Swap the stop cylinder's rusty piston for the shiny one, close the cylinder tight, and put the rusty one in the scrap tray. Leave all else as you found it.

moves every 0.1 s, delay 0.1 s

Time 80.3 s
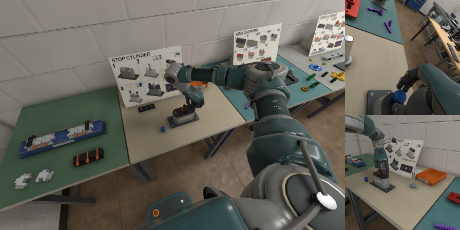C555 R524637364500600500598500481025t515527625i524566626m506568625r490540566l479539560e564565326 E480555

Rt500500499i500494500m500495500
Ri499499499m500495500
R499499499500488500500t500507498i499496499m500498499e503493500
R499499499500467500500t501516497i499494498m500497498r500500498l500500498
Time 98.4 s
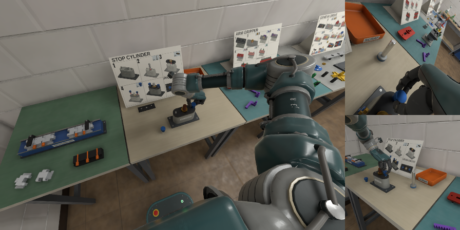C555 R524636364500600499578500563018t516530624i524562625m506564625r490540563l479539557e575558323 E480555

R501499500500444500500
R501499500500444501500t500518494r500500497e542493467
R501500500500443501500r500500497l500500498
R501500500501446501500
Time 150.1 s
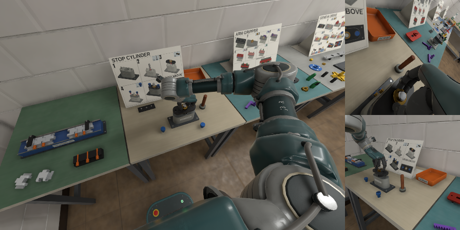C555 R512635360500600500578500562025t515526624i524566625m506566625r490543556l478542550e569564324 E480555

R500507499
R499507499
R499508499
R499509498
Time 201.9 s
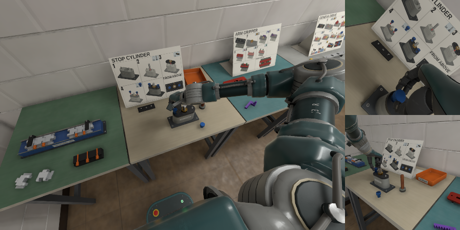C555 R500637355500600499451500587018t515530624i524563625m506563625r490542556l478541551e587556315 E480555

R498500500501559499500
R499500500501560499500e455516523
R499500500500560499500
R499500500500560499500t507518495m500494498r500501500e455517516
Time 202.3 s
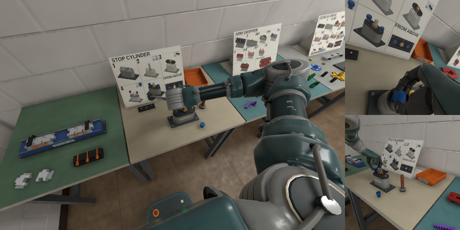C555 R500637355499600500528500596018t513530624i524562625m506563625r490542556l478541551e572562324 E480555

R500500499500548498500
R500499498499526498500t511518495i498494498
R500499498499509499500
Rt514518495m499492497
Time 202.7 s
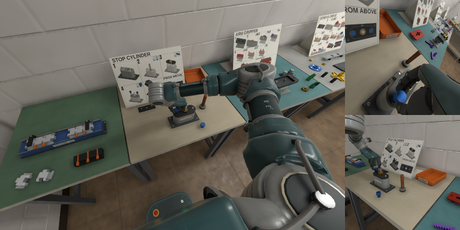C555 R501637355500600501579500561017t509530624i524561625m507564625r490543556l478541551e559567328 E480555

hold
R500500498
Rt514518495
R501500498
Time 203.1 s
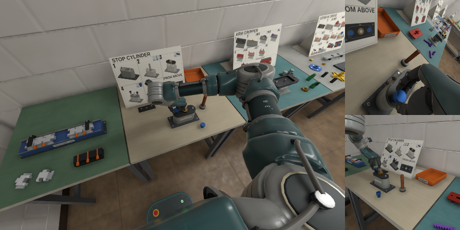C555 R501637355500600500580500561018t511530624i524562625m507564625r490543556l478541551e559567328 E480555

R502501498
hold
hold
Rt502516494
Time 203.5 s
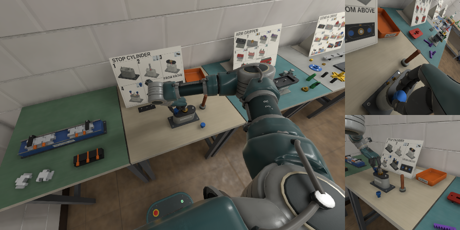C555 R501637355500600500580500561017t520531625i523562625m506564625r490543556l478541551e559567328 E480555

hold
Rt501512496i499495498m500493497
Rt500504499i500498499m500498499
Rt501500500i500501500m500501500
R501500497t500499500i500502500m500502500
Rt500499500i500502500m500503500
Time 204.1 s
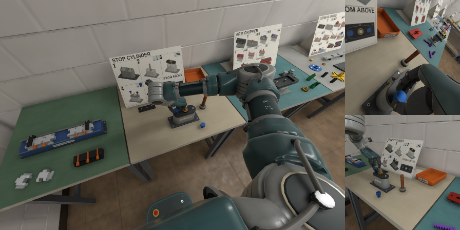C555 R501637355500600501580500560019t519529624i524562625m507564625r490543556l478541551e559567328 E480555

Rt500498500i500503500m499504500
Rt499494500i500506500m499507500r500499501l500499501
R502500498t498491500i500509500m499512500r500500503l501498503
Rt497493500m499513500r500498506l500498505
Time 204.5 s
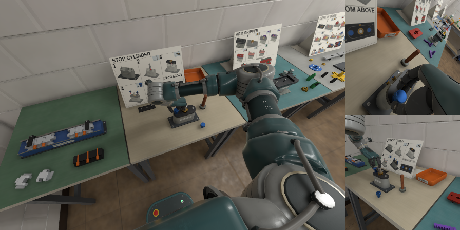C555 R501637355500600500580500560027t519525625i524568625m507566625r490543557l478541551e559567328 E480555

Rt497497500m499514501r500499504
Rt497499500m499514501r500497504
Rm498513502r500498503l500501503
R504499499m498514502r500499503
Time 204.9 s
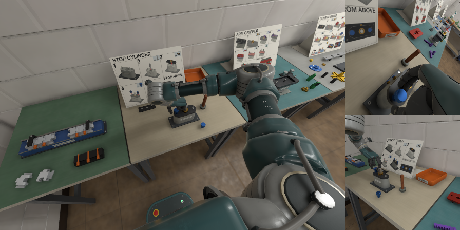C555 R501637355500600500580500561036t516520625i524573625m507570624r490541562l478539556e560567328 E480555

R505492499m498514502l501500502
R505483499500500500500m498514502r500500502l501500501
R507474499500494500500m498513501r500500502e512484499
R511471497500486500500l500500501e523480495
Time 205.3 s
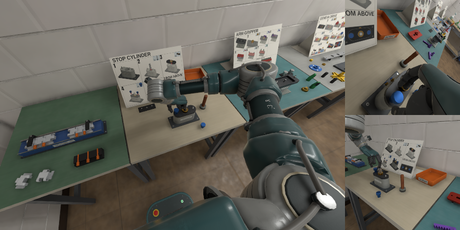C555 R501634355500600500579500561040t515520625i524573625m506576625r490540565l479540558e560566328 E480555

R525478493500470500500m499504501e547479483
R540491488499457500500m501491500l500499501e573482465
R551506485499449500500m502488500e587487446
R552516485500447500500m502490499
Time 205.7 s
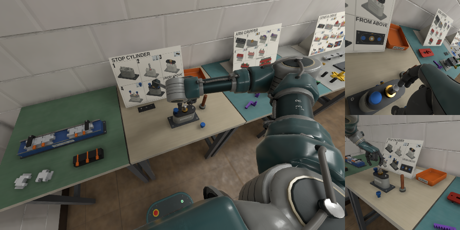C555 R513626352500600499544500590042t515520625i524573625m505581626r490540566l479539559e577558321 E480555

R549526485500447500500
R544532487500448500500
R534533489500454501500
R526532492500460501500
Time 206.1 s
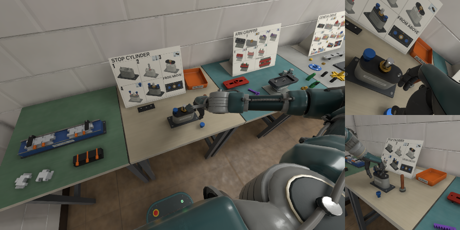C555 R529635348501600499481501598039t515520625i524573625m507574625r490540566l479539560e605556295 E480555

R519531494500465501500
R514529496500470501500
R508524498500476501500
R503514499501486500500
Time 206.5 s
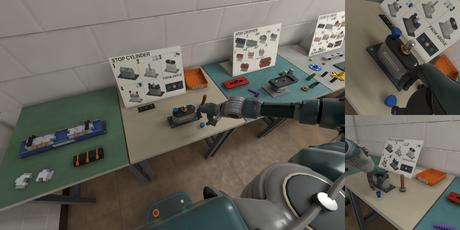C555 R538649346500600499433501574039t515520625i524573625m507574625r490540566l479539560e610556286 E480555

R500505499501494500500
hold
hold
hold
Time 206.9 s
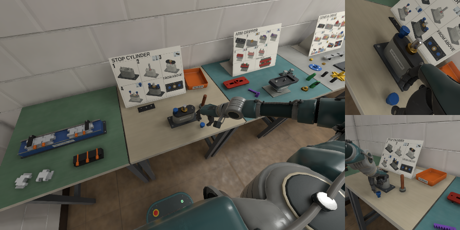C555 R539651346500600500426500568039t515520625i524573625m507574625r490540566l479539560e610556287 E480555

hold
hold
R498500498
hold
hold
R498499499
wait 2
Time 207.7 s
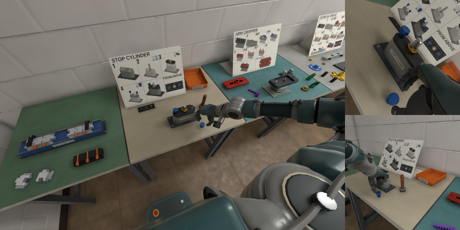C555 R539651346500600500426500568039t515520625i524573625m507574625r490540566l479539560e610556288 E480555

R499509499
R499517499
R499521499
R499517499
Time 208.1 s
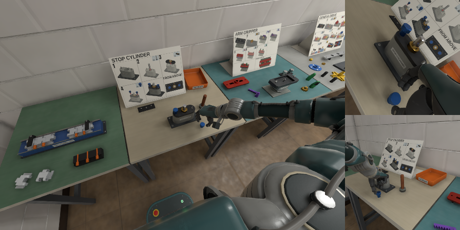C555 R539653346500600500426500568039t515520625i524573625m507574625r490540566l479539560e609557290 E480555

R499510498
hold
hold
hold
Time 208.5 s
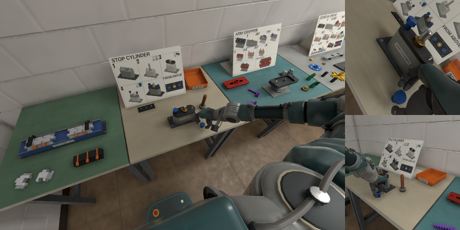C555 R539659346500600500426500568039t515520625i524573625m507574625r490540566l479539560e607559292 E480555

Rt500505500i500496501m500495500
hold
Ri500496500m500495500
Rt500505500i500494500m500495500
Rt500505500i500494500m500495500
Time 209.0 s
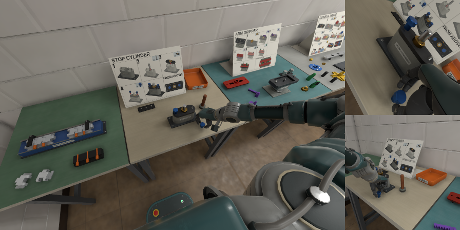C555 R539659346500600500426500568031t515524625i524570626m507570625r490540566l479539560e607559292 E480555

Rt500505500i500495500m500495500
Rt500505500i500494500m500495500
Rt500500499i500494500m500499500
Rt500504499i500498499m500498499
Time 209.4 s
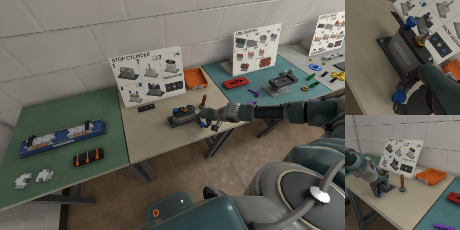C555 R539659346500600500426500568021t515528625i524564626m507564626r490540566l479539560e607559292 E480555

Rt501511497i499496498m499495498r500501498l500500498
Rt502518495i498495497m499493497r500500497l501500497
R499499498t501514496i499495498
Rr500500497l501501497
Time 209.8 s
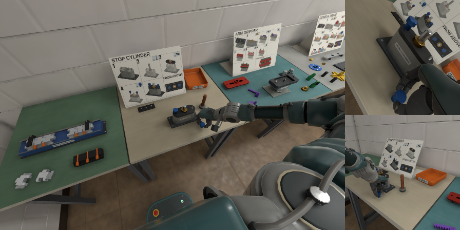C555 R539659346500600500426500568020t515528624i524563625m506564625r490540565l479539559e607559292 E480555

Rt501512497i499493498r500500497
Rr500500497l500500498
Rr500500497l500500498
R499497498t501514496r500500497l500500498
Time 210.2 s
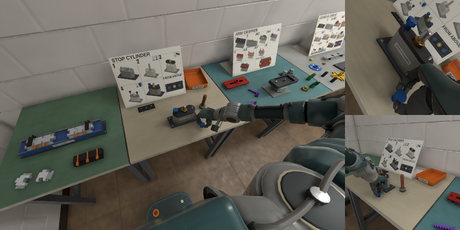C555 R539659346500600500426500568019t515529624i524563625m506563625r491540561l479540555e607559291 E480555

R499493498l500501498
R499488498r500501498l500501498
R499484499
R498484499
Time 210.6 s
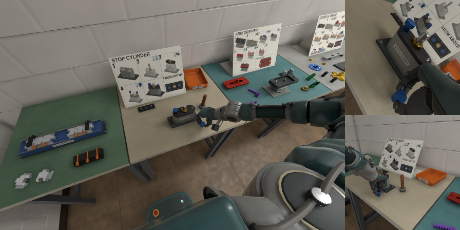C555 R539657346500600500426500568019t515529624i524563625m506563625r491540558l479540552e608558290 E480555

R499487498t500514496r499501499l500501499
R499493498
R499497498
Rt501514496m500493497r500501499
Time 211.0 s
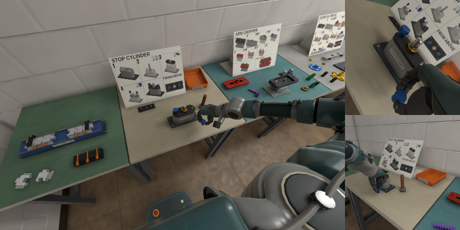C555 R539651346500600500426500568019t515529624i524563625m506563625r490541557l478541551e610557288 E480555

hold
Rt501515496i499493498r500501499
R499498498500496500500m500492497r500501499
R498494499500489500500i499492498
R498491500500482500500t501516496
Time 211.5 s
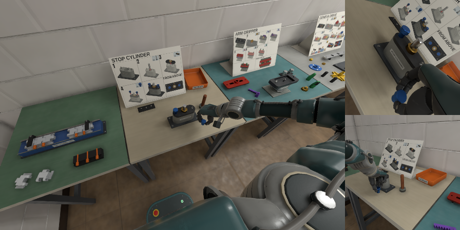C555 R539651346500600500426500567019t515529624i524563625m506564625r490542556l478542551e610557288 E480555

R497489501500478500500
R496488502500475500500t502517495
R495488502500473500500m500491497
R494488502500471500500
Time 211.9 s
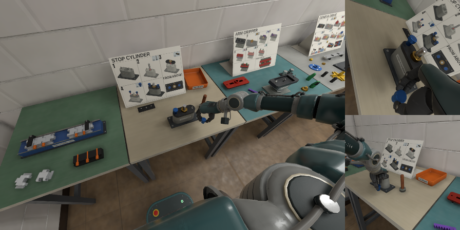C555 R538647347500600500410500543019t515529624i524562625m506564625r490543556l478542551e609556289 E480555

R493485505499463501500
R491481508499454501500
R488480512500448501500
R487481513500446500500
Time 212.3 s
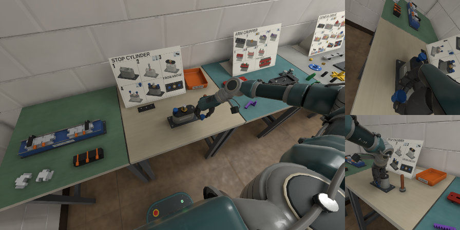C555 R536642350500600500400500494018t515530624i524562625m507564626r490543556l478542551e604557297 E480555

R486483514500446500500e458503544
R486484514500446500500e453501543
R486486515500446499500e448500541
R486488516500446499500e445498537
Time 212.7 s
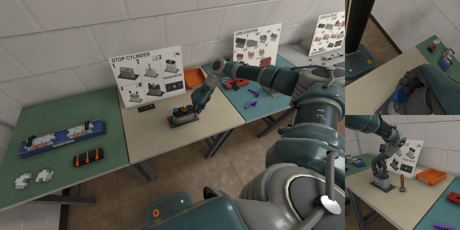C555 R531635355499600500431499428018t515530624i524562625m507564626r490543556l478542551e588559313 E480555

R485492517500447499500e442497534
R486496516500449499500e445496527
R490502511500459498500
R495505506501471498500
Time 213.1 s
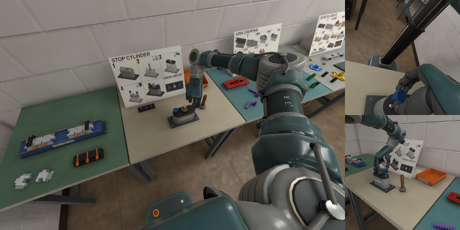C555 R525632362498600499497499400018t515530624i524562625m507564626r490543556l478542551e567557326 E480555

R499506501501485499500
R500502500501494499500
hold
hold
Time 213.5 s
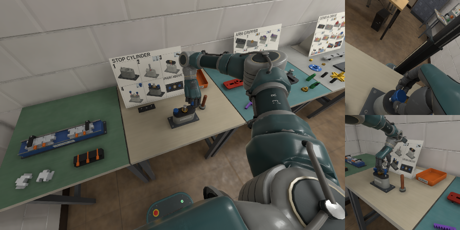C555 R524634364500600500524500403018t515530624i524562625m507564626r490543556l478542551e561559328 E480555

hold
R500501498
R500503498500499500500
R500504498500492500500
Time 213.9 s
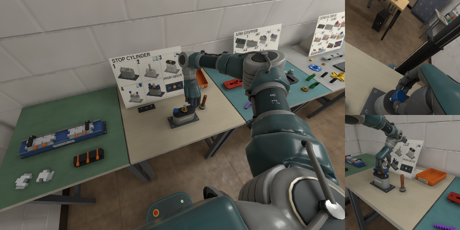C555 R524634364500600500524500403018t515530624i524562625m507564626r490543556l478542551e561559328 E480555

R500504499500484500500
R499503499500480500500
R500502498500479500500
R499501498500479500500
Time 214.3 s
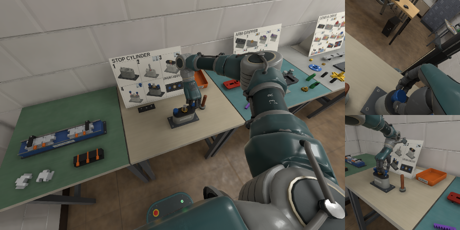C555 R524636364500600500541500409018t515530624i524562625m507564626r490543556l478542551e559559329 E480555

R499501498500480500500t501517495i498491497m499491496e495497502
R499501498500487500500
hold
Rt497517495m500493497
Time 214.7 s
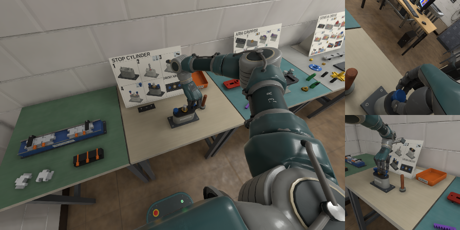C555 R524636364500600500563500422018t519529625i524563626m506562625r490543556l478542551e558557329 E480555

hold
R499501499t496517494
hold
Rt495517495
R500501499501512500500
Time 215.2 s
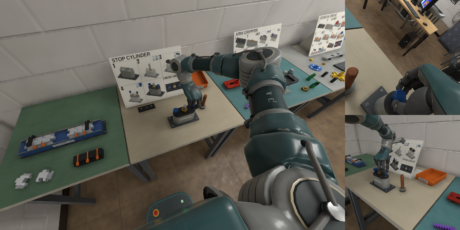C555 R524636364500600500563500423018t519530624i524563626m506562625r490543556l478542551e558557329 E480555

R500501498501533500500e504507499
R500501498500550500500
R499501498500557500500e516510495
R498501498500559500500
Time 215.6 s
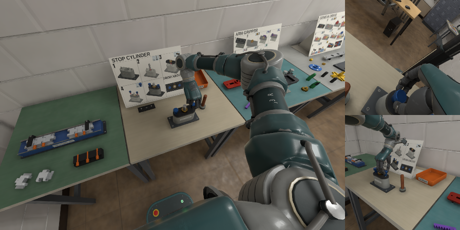C555 R525636364500600500531500405018t514529624i524562625m506563625r490543556l478542551e560559328 E480555

R498501498500559500500e532503486
R498501499500558500500
R499501499501558500500
R499501499501559500500e546497473
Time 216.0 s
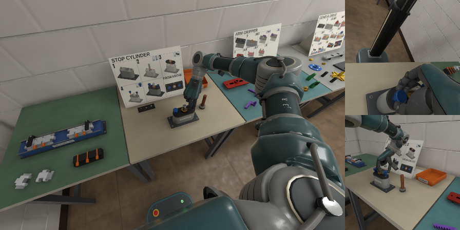C555 R524636364500600500462500408018t513529624i524562625m506564625r490543556l478542551e572560324 E480555

R499501500501559500500t502517495i498493498
R499501500500559500500
R499502501500559500500
R499501501501554500500e529486474
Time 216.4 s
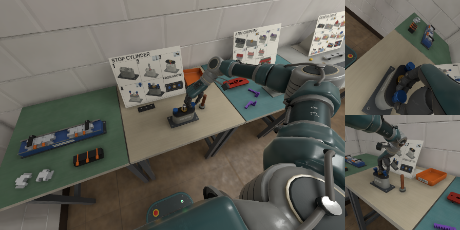C555 R524636364501600500404501472018t513529624i524562625m507564625r490543556l478542551e589559313 E480555

R500501500501544500500t503517495
R500501501501537500500
R501501501501533500500
R501501500501531500500e507491493
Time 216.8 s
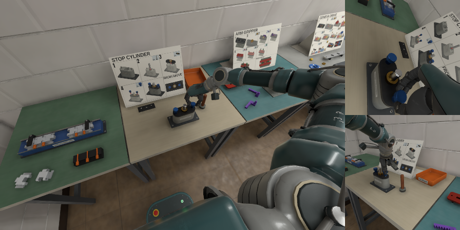C555 R524635364501600500406501534018t514529624i523562625m506563625r490543556l478542551e598553305 E480555

R501501500500529500500
R501501500500528500500
R501501500501528500500e501500498
R501501500501530500500
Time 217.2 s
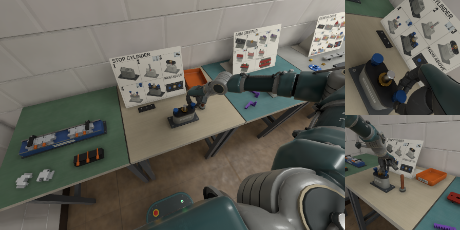C555 R524636364501600499426501568018t515529624i523562625m506563625r490543556l478542551e600552303 E480555

R501501500500534500500
R501501500500537500500
R501501500501543500500
R500501500501550499500e479504523
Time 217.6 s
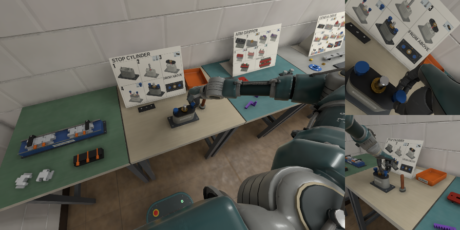C555 R524636364500600499463501593018t515529624i523562625m506563625r490543556l478542551e599553304 E480555

R500501500501556499500
R500500500500558499500
R501501499500559500500e459509531
R501501499500559499500
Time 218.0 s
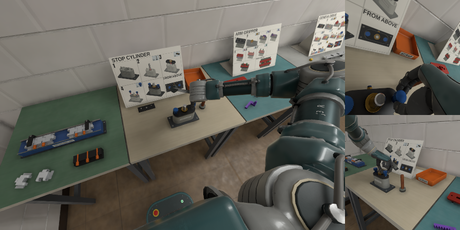C555 R524636365499600500533500594019t514529624i523562625m506563625r490543556l478542551e588555314 E480555

R500500498500558499500
R500500498500558499500e462512520
R500501498500558499500
R500500497500559499500
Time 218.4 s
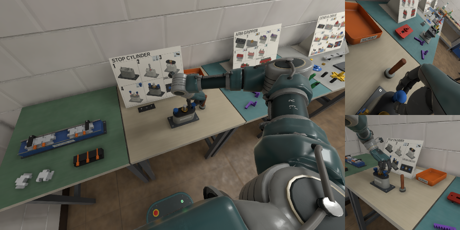C555 R524636365499600500591501542018t514529624i523562625m506563625r490543556l478542551e573560323 E480555

R499500497499547499500t504518494
R499501497499525500500
Re497499501
R500500497500501500500
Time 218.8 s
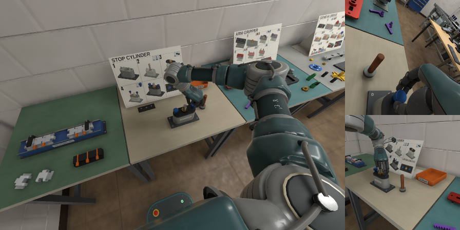C555 R524636364500600500598500482018t514530624i523562625m506563625r490543556l478542551e564564326 E480555

hold
Rt501513497i499493498m500494498
R499499498500497500500t500504499i500498499m500498499
R500498498500493500500t500499500i500501500m500501500
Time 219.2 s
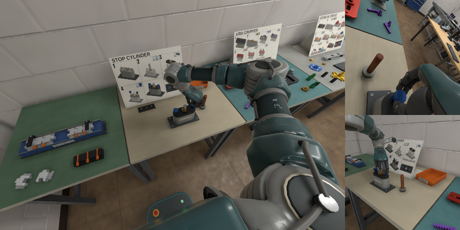C555 R525636364500600500598500481018t515529624i523563625m506563625r490543556l478542551e564564326 E480555

R500496499500488500500t500499500i500501500
R500495499500481500500t499498500i500502500m500502500
R500496499500466501500t499498500i500502500m500503500
R500498499500452501500t499495500i500507500m500506500r500499501l500499501e525488490
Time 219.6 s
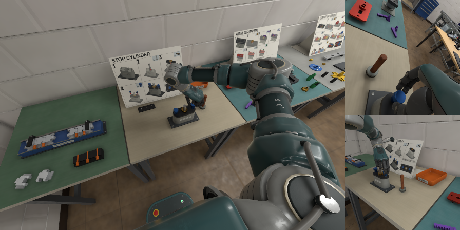C555 R525635364500600500600500497023t516527624i524564625m506565625r490543556l478542551e566562326 E480555

R500498499500444500500t500496500r500497503l501498503
R500499499500442500500r500498506l501498505
R499499499500442500500t500499500e539488477
R500499499500443501500r500500503
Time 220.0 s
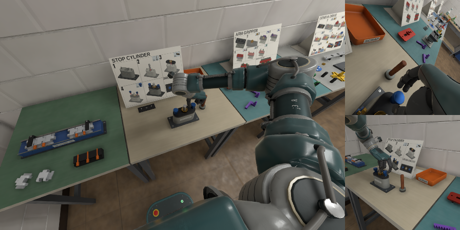C555 R525635364500600499577500564033t515523624i524571625m506570625r490540559l479540554e578558321 E480555

R499499499500443501500r500500502l500500502
R500499499500443501500r500500502e539493466
R500499499501444501500r500500502l500500502
R500499499500447501500r500500502l500500502
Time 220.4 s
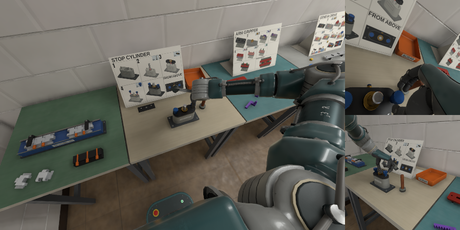C555 R524634364500600499517501599034t515522624i524571625m506571625r490540562l479539557e593554309 E480555

R500500499500455501500r500500502
R500499500500465501500r500500502l500500502
R499499500500471501500
R499499500500473501500
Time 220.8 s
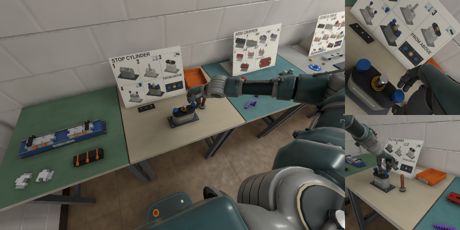C555 R524635364501600499446501584034t515522624i524571625m506571625r490540565l478539559e600552302 E480555

R500499500500473501500
R500499499500473501500
R499499499500473500500
R499499498500473500500
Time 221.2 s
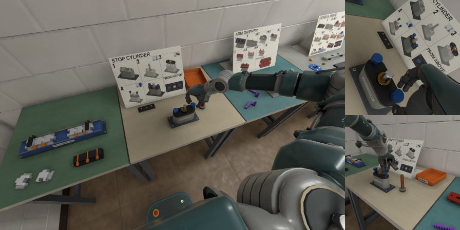C555 R524635364500600499419500558034t515522624i524571625m506571625r490540566l478539560e600551302 E480555

R499499498500470500500
R499499498500464501500
R498499498500458501500
R498499498500452501500
